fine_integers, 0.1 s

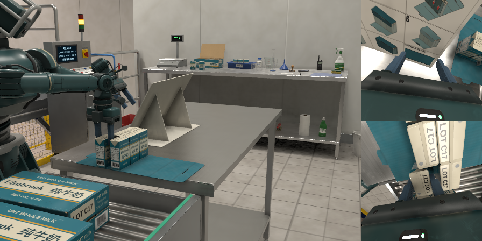R 498 -193 92, 0 0 -100, 95 -31 0, 40. L 488 169 158, 63 -11 -77, -17 -99 0, 78. Base. Camera 945 -1456 471, -13 96 -23, 99 14 0
49805,-19281,9184,-25441,-18393,-43,3989,48772,16910,15765,28934,-2498,10466,7792,0,0,0

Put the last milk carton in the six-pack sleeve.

49805,-19281,9184,-25361,-18503,-43,5389,48789,16905,15765,28922,-2493,10468,7792,0,3,1
